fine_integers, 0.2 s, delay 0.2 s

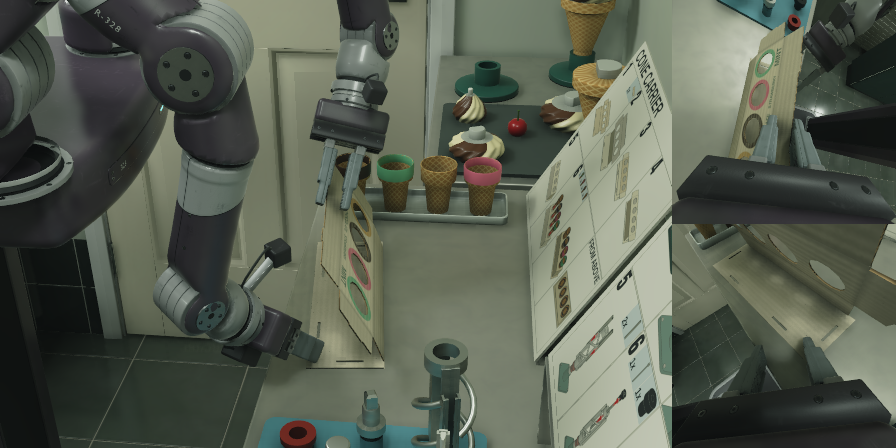R 319 -60 19, 37 60 -71, 86 -51 2, 53. L 359 88 142, -18 -59 -79, -97 -4 25, 21. Base. Camera 491 -1043 777, -10 85 -51, 99 10 -3
31944,-6031,1924,-22555,-13036,-9500,5271,35871,8816,14207,18904,-16637,3558,2148,0,0,0

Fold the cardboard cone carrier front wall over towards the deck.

31862,-5938,1366,-22601,-12913,-9210,5280,34595,8649,13156,19055,-16643,3918,2143,4,-3,1
